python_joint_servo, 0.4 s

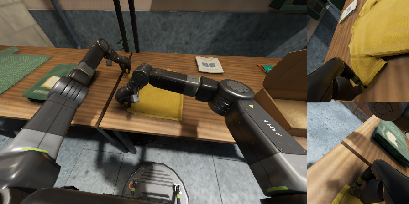R joints 87 0 -85 79 90 -57 -17, 428 192 848, -1 -1 -100, -5 100 0, 0, tips 15 38 125, 17 51 126, 7 45 63, -10 43 56, -22 42 51. L joints 82 24 -47 33 80 -73 -66, 707 265 850, 12 7 -99, -47 88 0, 0, tips 14 -39 125, 16 -53 126, 6 -45 63, -10 -43 56, -22 -42 51. Torso joints 214. Base. Camera 133 11 1292, 60 8 -79, 11 -99 -1
right.servo_j([1.519, 0.004, -1.491, 1.385, 1.571, -0.998, -0.302])
right.gripper.move(0.000)
right.move_thumb(0.015, 0.038, 0.125)
right.move_index(0.017, 0.051, 0.126)
right.move_middle(0.007, 0.045, 0.063)
right.move_ring(-0.010, 0.043, 0.056)
right.move_little(-0.022, 0.042, 0.051)
left.servo_j([1.427, 0.415, -0.812, 0.581, 1.400, -1.273, -1.144])
left.gripper.move(0.000)
left.move_thumb(0.014, -0.039, 0.125)
left.move_index(0.016, -0.053, 0.126)
left.move_middle(0.006, -0.045, 0.063)
left.move_ring(-0.010, -0.043, 0.056)
left.move_little(-0.022, -0.042, 0.051)
torso.move(0.214)
base.move(0.000, 0.000, 0.000)

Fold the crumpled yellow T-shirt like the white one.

right.servo_j([1.522, 0.005, -1.491, 1.394, 1.568, -0.999, -0.292])
right.move_thumb(0.017, 0.059, 0.117)
right.move_index(0.020, 0.031, 0.116)
left.servo_j([1.433, 0.413, -0.812, 0.579, 1.399, -1.276, -1.141])
left.move_thumb(0.017, -0.060, 0.117)
left.move_index(0.020, -0.033, 0.118)
left.move_ring(-0.010, -0.043, 0.055)
left.move_little(-0.021, -0.042, 0.051)
